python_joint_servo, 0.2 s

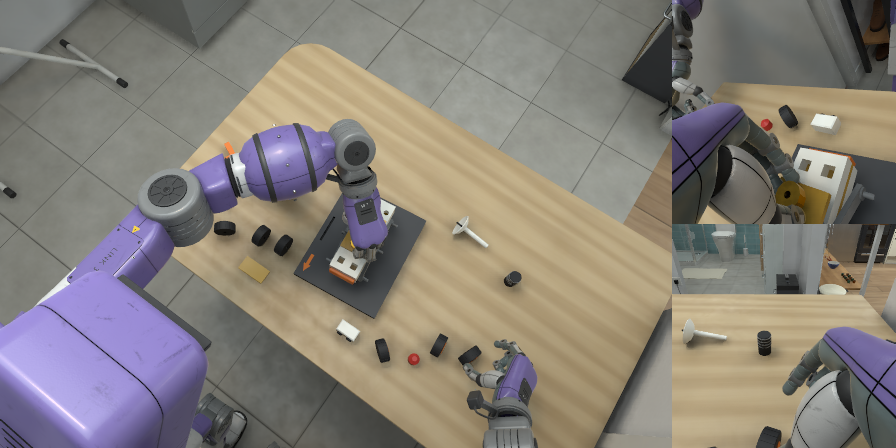R joints 89 83 -85 111 54 -28 77, 509 -320 86, 17 48 -86, 94 -34 0, 38, tips 15 11 125, 15 83 126, 6 43 74, -10 40 66. L joints 106 9 -79 47 113 -89 -89, 546 -11 118, 0 1 -100, 58 81 1, 18, tips 15 -28 125, 24 -62 126, 7 -61 125, -10 -40 65. Torso joints 430. Base. Camera 271 -150 1058, 28 19 -94, 58 -82 0
right.servo_j([1.546, 1.452, -1.475, 1.940, 0.947, -0.482, 1.352])
right.gripper.move(0.038)
right.move_thumb(0.015, 0.011, 0.125)
right.move_index(0.015, 0.083, 0.126)
right.move_middle(0.006, 0.043, 0.074)
right.move_ring(-0.010, 0.040, 0.066)
left.servo_j([1.844, 0.164, -1.384, 0.828, 1.975, -1.554, -1.554])
left.gripper.move(0.018)
left.move_thumb(0.015, -0.028, 0.125)
left.move_index(0.024, -0.062, 0.126)
left.move_middle(0.007, -0.061, 0.125)
left.move_ring(-0.010, -0.040, 0.065)
torso.move(0.430)
base.move(0.000, 0.000, 0.000)

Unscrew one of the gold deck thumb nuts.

right.servo_j([1.547, 1.453, -1.474, 1.942, 0.948, -0.484, 1.351])
right.move_ring(-0.010, 0.041, 0.066)
left.servo_j([1.829, 0.332, -1.408, 1.125, 1.938, -1.283, -1.143])
left.gripper.move(0.002)
left.move_thumb(0.016, -0.040, 0.122)
left.move_index(0.023, -0.055, 0.124)
left.move_middle(0.007, -0.056, 0.123)
left.move_ring(-0.010, -0.040, 0.063)
